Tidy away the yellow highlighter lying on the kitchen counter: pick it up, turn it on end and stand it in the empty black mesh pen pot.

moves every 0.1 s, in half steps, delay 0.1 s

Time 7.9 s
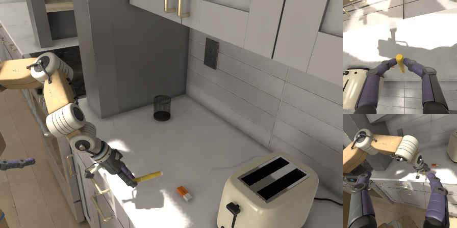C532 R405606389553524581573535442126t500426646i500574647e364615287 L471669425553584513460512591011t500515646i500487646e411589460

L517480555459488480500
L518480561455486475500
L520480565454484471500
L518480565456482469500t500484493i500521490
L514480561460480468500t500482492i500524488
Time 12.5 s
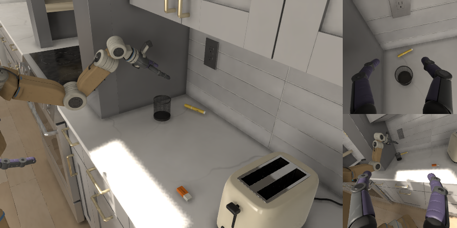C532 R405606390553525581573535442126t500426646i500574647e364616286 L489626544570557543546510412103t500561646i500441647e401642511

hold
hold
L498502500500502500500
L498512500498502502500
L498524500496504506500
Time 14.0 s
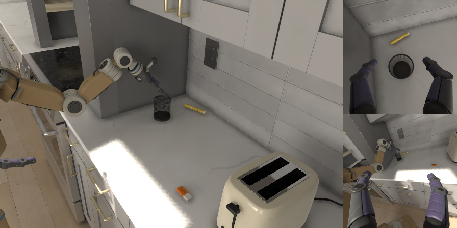C532 R405606390553525581573535442126t500426646i500574647e364616286 L490651545564572526536502407105t500561646i500439647e401646505

L498544500496502504500
L496544500
L496542498
L498534498
L498528498
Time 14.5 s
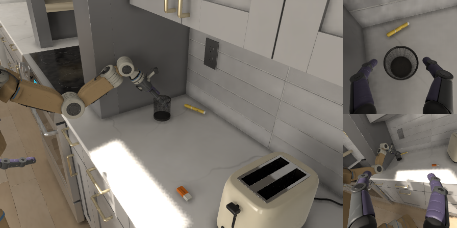C532 R405606390553525581573535442126t500426646i500574647e364616286 L490663546563574523534500406106t500561646i500439647e399650505

L496518500
L496506500
hold
hold
hold
hold
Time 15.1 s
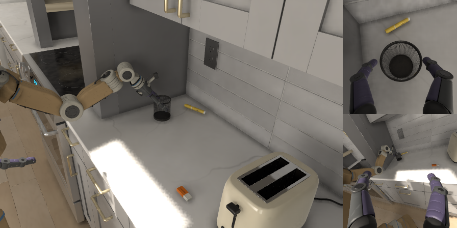C532 R405606390553525581573535442126t500426646i500574647e364616287 L490667546563574523534500406106t500561646i500439647e398652505

L496494496
L496494494
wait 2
L498496498t500497500i500501500
Lt500487500i500511500
hold
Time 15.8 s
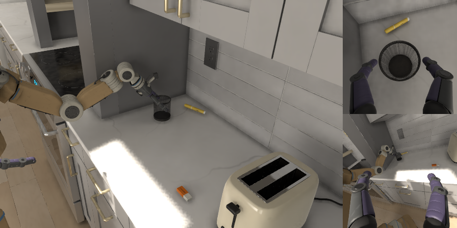C532 R405606390553525581573535442126t500426646i500574647e364616287 L490667545563574523534500406099t500557646i500442647e398652505

Li500511500
Lt500496500i500510500
Li500504500
Lt500496500i500504500
Lt500504500i500503500
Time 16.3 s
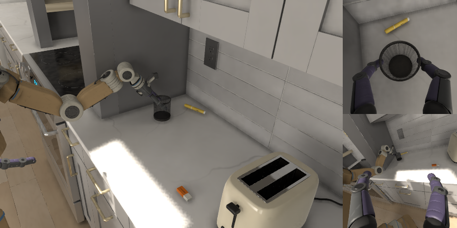C532 R405606390553525581573535442126t500426646i500574647e364616287 L490667545563574523534500406076t500547646i500454647e398652505

Lt500496500i500515499
Lt500489499i500524497
Lt500484499i500525496
L496488498t500483498
L496478496t500486499i500521497
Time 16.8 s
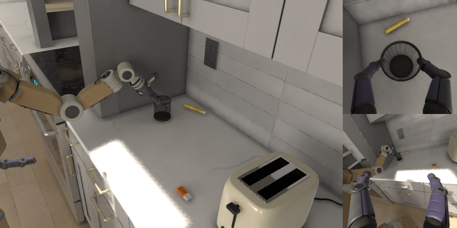C532 R405606390553525581573535442126t500426646i500574647e364616287 L490666545563574523534500406072t500547646i500459647e398652505

L499470488t500488499i500518497
L500468474t500491500i500515498
L501474456t500492500i500513499
L502478440t500493500i500512499
L502486428i500511499
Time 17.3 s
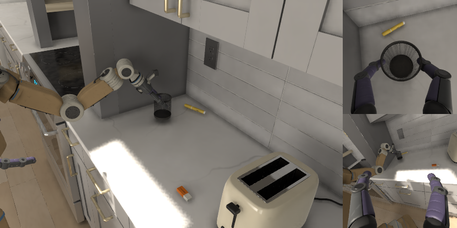C532 R405606390553525581573535442126t500426646i500574647e364616286 L491660537563574523534500406073t500548646i500458647e399651502

L505490422
L505494418i500512499
L505496418
L505498422
L505502420
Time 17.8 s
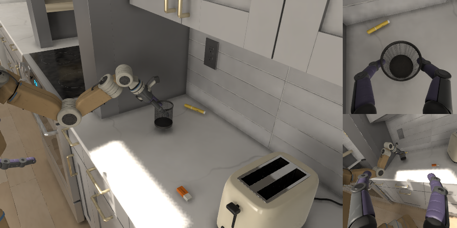C532 R405606390553525581573535442126t500426646i500574647e364616286 L493660516563574523535500406073t500548646i500458647e399654497

L502506428
L502510438
L503516456
L502522474
L499522488
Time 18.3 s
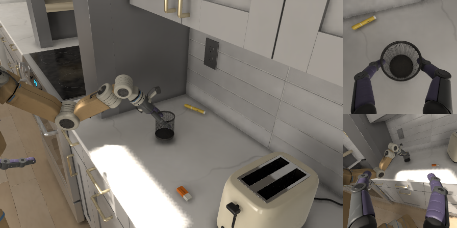C532 R405606389553524581573535442126t500426646i500574647e364616286 L494664502563574523535500406073t500548646i500458647e399655495

L496516496
hold
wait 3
L498498500
hold
L496498502
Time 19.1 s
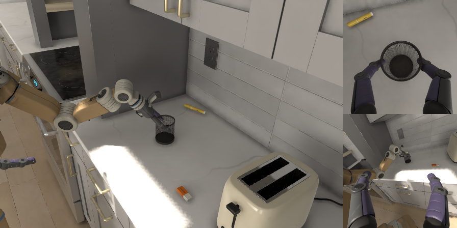C532 R405606389553524581573535442126t500426646i500574647e364616286 L494667501563574523534500406073t500548646i500458647e398656495

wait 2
L498500500i500511499
Lt500497500i500505500
Lt500501500i500499500
Lt500503500i500497500
Lt500504500i500496500
Lt500510500i500487500
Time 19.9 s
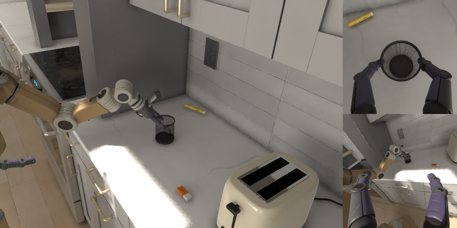C532 R405606389553524581573535442126t500426646i500574647e364616287 L494667502563574523534500406077t500550646i500456647e398657495

Lt500506500i500489500
Lt500502500
hold
hold
hold
L496480500
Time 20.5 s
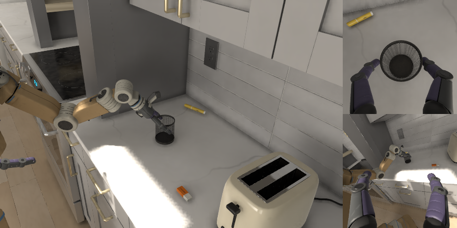C532 R405606389553524581573535442126t500426646i500574647e364616286 L494667502563574523534500406094t500556646i500445647e398657495

L496458500
L494436502498504498500
L490424501496510496500
L480422505493520488500
L469430512491528479500
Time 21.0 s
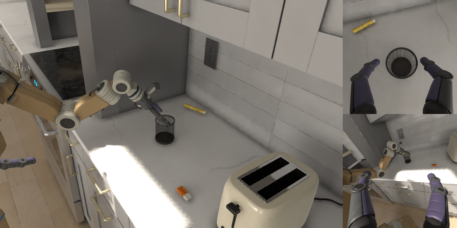C532 R405606389553524581573535442126t500426646i500574647e364616286 L493654502566573518529497404094t500556646i500445647e401654491

L465444518490532473500
L467456518490530469500
L473468516492524465500
L477474517494518460500
L483478517497510458500
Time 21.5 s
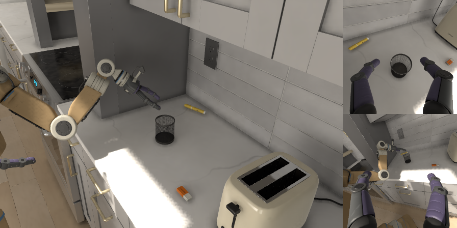C532 R405606389553524581573535442126t500426646i500574647e364616287 L486641505585552492500484401094t500556646i500445647e403650465

L489482517499502456500
L495484524501492456500
L500486528502486460500
L508486533504476466500e522376497
L516484537502468470500e515398517
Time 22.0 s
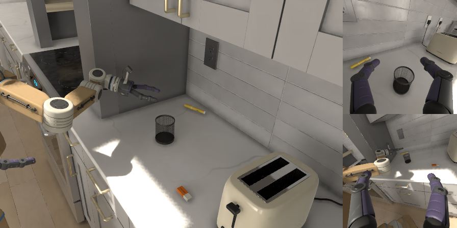C532 R405606389553524581573535442126t500426646i500574647e364616286 L485636511599516494497485401094t500556646i500445647e411615451

L522482539501462478500e502436508
L524482537501458486500e495468488
L528478540502456492500e491488475
L532474542500454500500e488488473
L539470548497456510500e491478483
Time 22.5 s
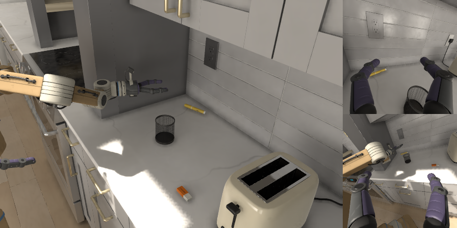C532 R405606389553524581573535442126t500426646i500574647e364616287 L492631523595499530530486406094t500556646i500445647e410604450

L543464553497460522500e498460506
L545460559496468534500e504444532
L544454561494478540500
L544454561492492538500
L550454563494502532500
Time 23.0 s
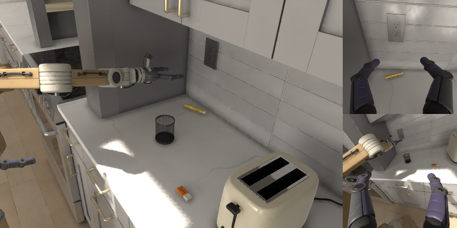C532 R405606389553524581573535442126t500426646i500574647e364616286 L504622538581521555557494418094t500556646i500445647e412591461

L552456567497512520500
L552454571500520508500
L540454571502524498500
L524460564504524494500
L509466551504520494500
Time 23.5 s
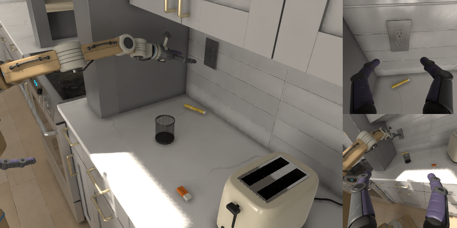C532 R405606390553524581573535442126t500426646i500574647e364616286 L518611556584529545548499412094t500556646i500445647e413590493

L498474536504516496500
L495484520504512498500
hold
L494498498
hold
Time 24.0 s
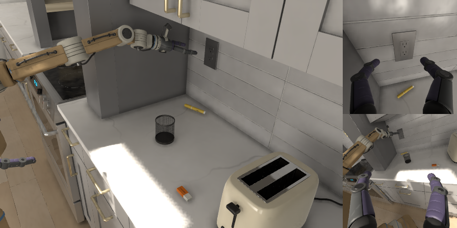C532 R405606390553525581573535442126t500426646i500574647e364616286 L519607564589527538539500408094t500556646i500445647e410592506

hold
R496500498 L494500498
R496508500e502518502 L494508498e502520498
R496520498e504532504 L494520496e504532496
R498532498e506542504 L494532494e504542494
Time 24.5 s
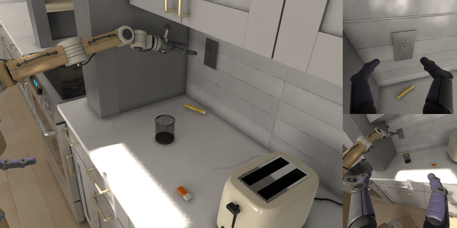C532 R405608390553525581573535442126t500426646i500574647e364619287 L519609564589527537539501408094t500556646i500445647e410595505

R498540498e504550502 L494540496e506550494
R498548498e502556502 L494548496e509554490
R496546500e504552502 L494544496e506552492
R496542500e504548502 L494540498e504552496
R496540498e504548502 L494540498e504552498
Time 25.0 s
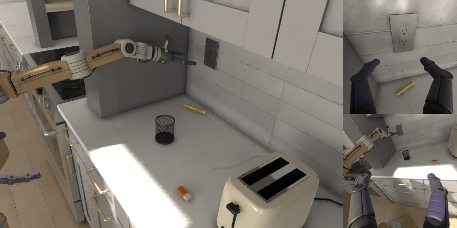C532 R405620390553524581573535442126t500426646i500574647e365631287 L519621563589527537539500408094t500556646i500445647e412608502

R496538498e504548502 L496538498e504550498
R496538498e504546502 L496536496e504546496
R496536498e504542500 L494534496e504542496
R496540498e504544500 L494538498e504546496
R496538500e504544500 L494536498e504548498
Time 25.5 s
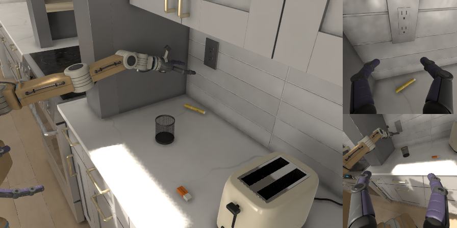C532 R405631389553525581573535442126t500426646i500574647e366643287 L519632563589527537539500408094t500556646i500445647e413620501

R498538500e502540498 L496538498e506548496
R498532500e496528494 L496532496e504542496
R496526500e491514487 L494526496e504536498
R494532502498498500500e477492475 L494530498e502542500
R496538500500500500500e466480468 L496534498e504546498
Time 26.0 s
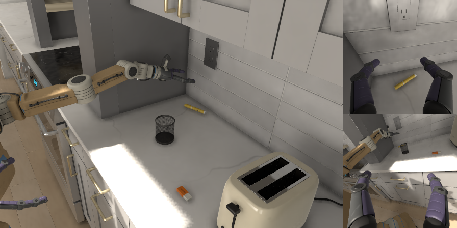C532 R405641390553525581573535442126t500426646i500574647e364647284 L519642563589527537539500408094t500556646i500445647e415631499

R500534494e469494474 L496532498e504542498
R502540492502500502500e483522485 L494534498e506546494
R502540496e496538494 L494534498e506546496
R502542498502500502500e504546498 L496534498e506548496
R502542498e506548500 L496534498e506550496
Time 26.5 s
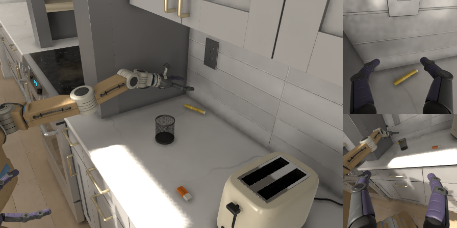C532 R406652389552525581573536442126t500426646i500574647e361651281 L519652563589527537539500408094t500556646i500445647e417642497

R500534498500500502500e506540500 L496526498e504546498
R500520498e506526500 L496512498e502536500
R498508500e504514500 L494502500500500498500e502522502
hold
hold
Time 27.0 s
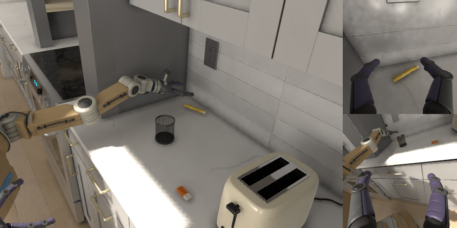C532 R407659389552526581572537442126t500426646i500574647e362656281 L519657563589526537538500408094t500556646i500445647e418650496

hold
hold
L498508500t500494500i500505500
L500518504500502500500t500488500i500511500
L502528508502504498500t500489500i500511500
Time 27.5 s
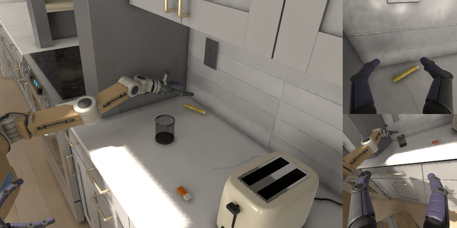C532 R407659389552526581572537442126t500426646i500574647e362656281 L519659564589526537538500408089t500552646i500447647e418651497

L502536508502506498500t500493500i500511500
L501542510500506498500t500496500i500511500
L501546510500506496500t500497500i500504500
L502548508500508496500t500495500i500505500
L502548508502508496500i500504500
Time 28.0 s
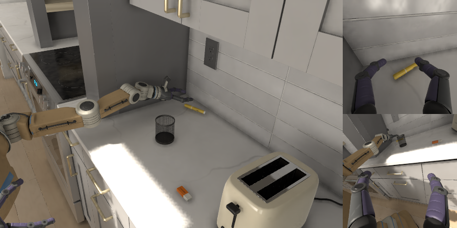C532 R407659389552526581572537442126t500426646i500574647e362656281 L520670566591524533534500406064t500542646i500461647e417658502

L500546506502508498500t500495500
L498538502i500505499
L496530500t500491499i500512498
L496524498t500499500i500499500
L494518498i500497500
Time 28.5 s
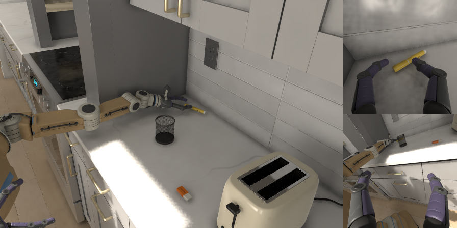C532 R407659389552526581572537442126t500426646i500574647e362656281 L521681568593523529530501404045t500533646i500471646e415664507

L494512498
L496504496
Li500499500
L494496498
hold
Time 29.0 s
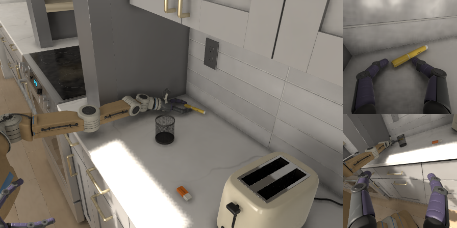C532 R407659389552526581572537442126t500426646i500574647e362656281 L522684568593523529530501405053t500535646i500466646e415665507

L496496496
L501496490
L503496484
L505496478
L507494478
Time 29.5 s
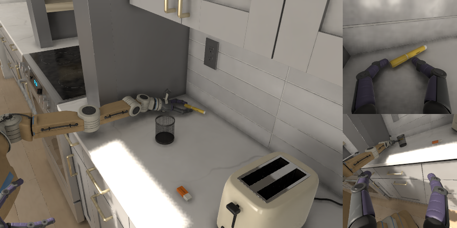C532 R407659389552526581572537442126t500426646i500574647e362656281 L523684566593523529530501404053t500535646i500466646e415665506

L505494476
L504496472
L498496468498500504500
L494494468498498506500
L488494465497496512500
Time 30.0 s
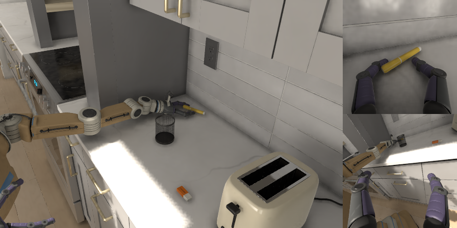C532 R407659389552526581572537442126t500426646i500574647e362656281 L524684560593525529530500404053t500535646i500465646e418665498

L486494465495496516500
L486492465493494518500
L488492467493494520500
L490492467493494520500
L492494469493496520500
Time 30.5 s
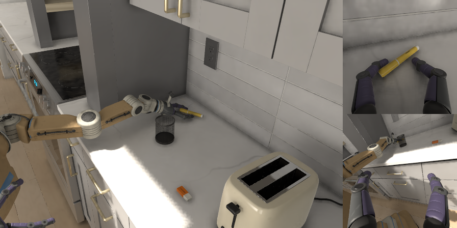C532 R407659389552526581572537442126t500426646i500574647e362656281 L522684551587539531534500406053t500535646i500465646e420660490

L494494470495496518500
L496494472495496514500
L496496474495496512500
L495496476495498510500
L495496478498498508500
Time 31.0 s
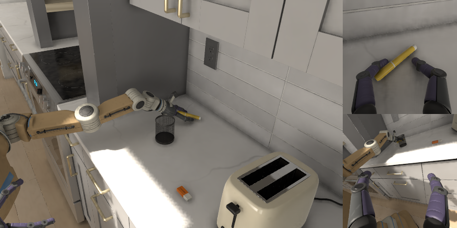C532 R407659389552526581572537442126t500426646i500574647e362656281 L522683544579552532537500407053t500535646i500465646e419653492

L497496480
L497496482500500502500
L497496484
Lt500501500
hold
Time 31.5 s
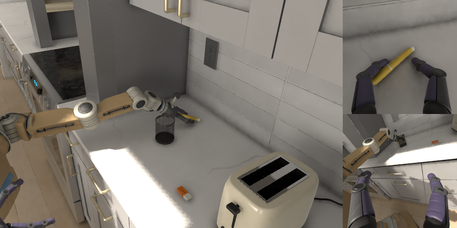C532 R407659389552526581572537442126t500426646i500574647e362656281 L522683540578554532538501407053t500535646i500465646e419652492

hold
hold
L494498498
L492498498
hold
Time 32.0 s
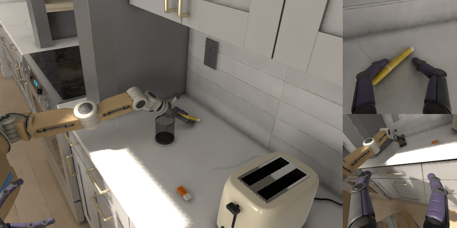C532 R407659389552526581572537442126t500426646i500574647e362656281 L522683540578554532538501407054t500536646i500465646e419652491

L492496498
hold
hold
hold
hold
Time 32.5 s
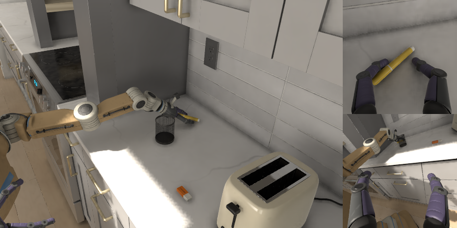C532 R407659389552526581572537442126t500426646i500574647e362656281 L522683540578554532538501407054t500536646i500465646e419652490

hold
hold
L492496506498506500500t500495500i500505500
L485496515498512502500
L477494523500516502500t500495500
L473494520500520502500t500495500i500505500
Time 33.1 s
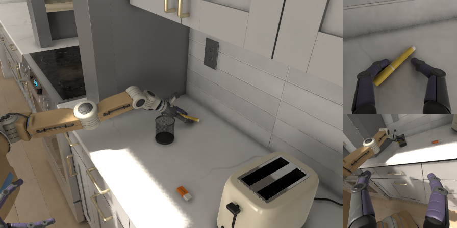C532 R407659389552526581572537442126t500426646i500574647e362656281 L521683542579555527533500405046t500532646i500469646e419652493

L467498518500522502500t500499500i500501500
L465498516500522502500t500493498i500510498e492490526
L469498510498520504500t500498500i500502500e490492531
L474498506498518502500t500493498i500509498e490494529
L480502503500514502500t500501501i500498501e493498524
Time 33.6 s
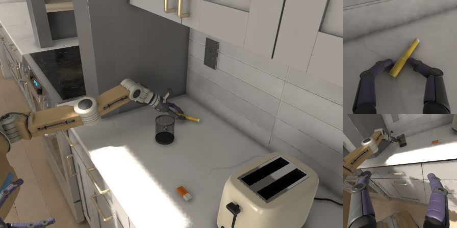C532 R407658389552526581572537442126t500426646i500574647e362656281 L514683546581557512515501401033t500526645i500476646e417650498

L486498501500510502500e493498522
L490498499500506502500
Lt500503501
hold
hold
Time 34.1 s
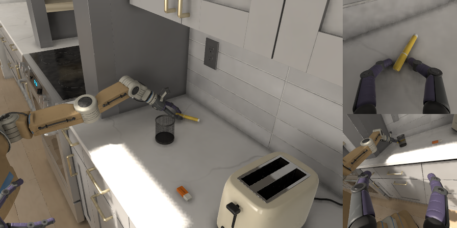C532 R407659389552526581572537442126t500426646i500574647e362656281 L512683547582557507508500400035t500526646i500474646e416650501

Lt500495500i500505500
hold
Lt500495500
Lt500494499i500505500
Lt500494499i500504500
Lt500494499i500505500
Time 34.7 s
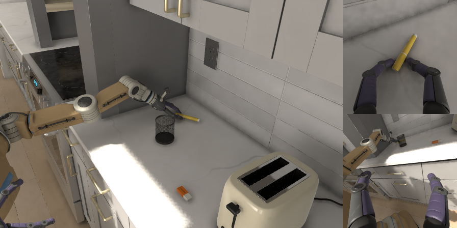C532 R407659389552526581572537442126t500426646i500574647e362656281 L511683546582557507508500400025t500522646i500480646e416650501

Lt500495500i500505500
Lt500495500i500505500
Lt500499500i500501500
Lt500490496i500513495
Lt500480490i500526486
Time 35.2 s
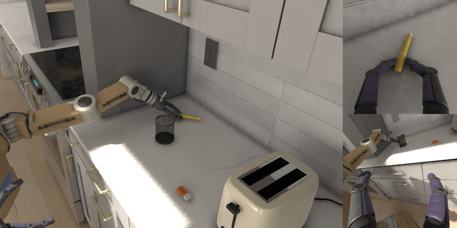C532 R407659389552526581572537442126t500426646i500574647e362656281 L511683546582557507508500400017t500518647i500485647e416650501

Lt500473486i500535479
L496490498500498500500t500475487i500532481
L494478498500494500500t500475487
L488460491500490500500t500477489i500529485
L477444485500488500500t500483493i500521491
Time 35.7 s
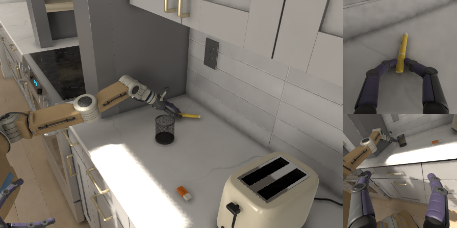C532 R407659389552526581572537442126t500426646i500574647e362656281 L511681547581558509511500401011t500516645i500488645e417648499

L469440478502488500500t500487495i500515494
L467450478502488500500t500485494i500519492
L473466482500490500500t500482492i500523489
L485484489t500479490i500526486
Lt500481491i500525487
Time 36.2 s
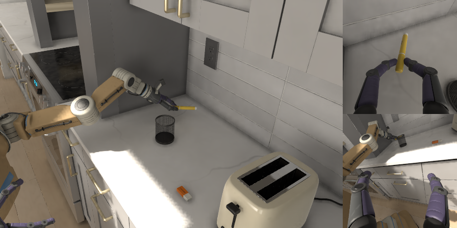C532 R407659389552526581572537442126t500426646i500574647e362656281 L505670542580557517520500402011t500516645i500488645e418645488

L496498500t500487494i500516493
Lt500489496i500514495
L496494498498498500500
L496492498494494500500
L496488496488488499500
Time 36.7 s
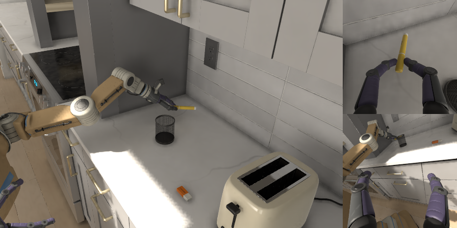C532 R407659389552526581572537442126t500426646i500574647e362656281 L505669542580558517521499402012t500516646i500487646e418644488

L496486494482484499500
L497482490478480499500
L495480490476476499500
L495476488474474498500
L495476486472472498500
